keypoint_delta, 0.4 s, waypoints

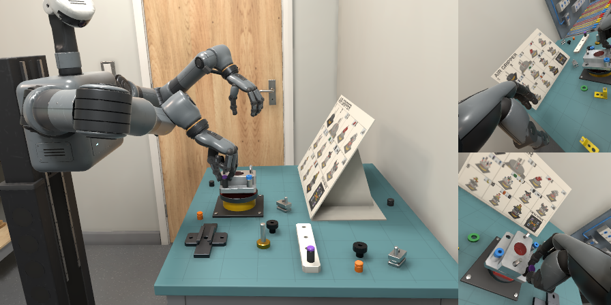R -32 355 980, 0 100 -3, 96 -1 -27, 2, tips 17 33 123, 24 58 125, 6 45 63, -14 43 57. L 41 245 1339, 0 100 0, -86 0 50, 60, tips 17 -8 124, 27 -84 125, 6 -85 125, -16 -85 121. Base. Camera 467, -2 28 96, 100 6 0

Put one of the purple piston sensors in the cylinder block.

R499500499497500503506500501t500496500i500503500m500500500r500500500 L500500500504499499496499503t500500500i501499500m500499500r500500500 B500500500
